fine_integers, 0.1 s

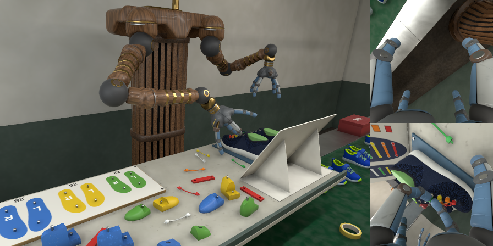R 524 59 107, 35 63 -69, -92 36 -14, 5, tips 0 -12 163, 126 0 172, -1 12 163, -126 0 172. L 267 605 220, 0 0 -100, 0 -100 0, 195, tips 0 110 179, 110 0 179, 0 -110 179, -110 0 179. Base. Camera 1336 -947 557, -74 60 -31, 62 79 4
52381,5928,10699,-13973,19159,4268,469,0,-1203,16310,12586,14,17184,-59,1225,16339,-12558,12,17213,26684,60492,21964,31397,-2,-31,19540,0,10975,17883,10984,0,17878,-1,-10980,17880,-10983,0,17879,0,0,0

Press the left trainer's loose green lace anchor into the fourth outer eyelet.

52413,5955,10662,-13975,19163,4263,0,0,197,15210,12286,14,17384,41,-875,14539,-12258,12,17313,26686,60507,21959,31401,-1,-41,19540,0,10976,17883,10985,0,17878,-1,-10980,17880,-10983,0,17879,16,11,2
